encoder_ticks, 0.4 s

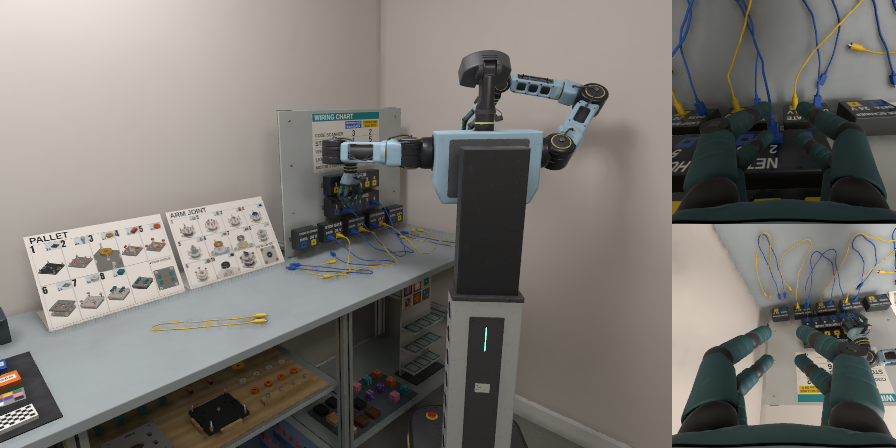R joints 134 40 -88 116 111 -74 -48, 403 -18 530, 44 37 -81, -64 77 0, 25, tips 19 -20 131, 19 20 131, -19 20 131, -19 -20 131. L joints 93 81 -99 92 89 -83 -32, 452 474 223, 2 2 -100, -72 70 0, 25, tips 19 20 131, 19 -21 131, -19 -20 131, -19 20 131. Torso joints 835. Base. Camera -1465 305 626, 96 12 -25, 12 -99 -2
3570,2500,1045,3363,3306,1208,1502,25,19,-20,131,19,20,131,-19,20,131,-19,-20,131,3110,2966,924,3099,3059,1099,1679,25,19,20,131,19,-21,131,-19,-20,131,-19,20,131,835,0,0,2048

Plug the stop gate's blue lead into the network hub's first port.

3570,2500,1044,3362,3305,1208,1501,25,19,-20,131,19,21,131,-19,20,131,-19,-20,131,3018,3120,872,3162,3051,1224,1399,25,19,20,131,19,-21,131,-19,-20,131,-19,20,131,835,0,0,2048
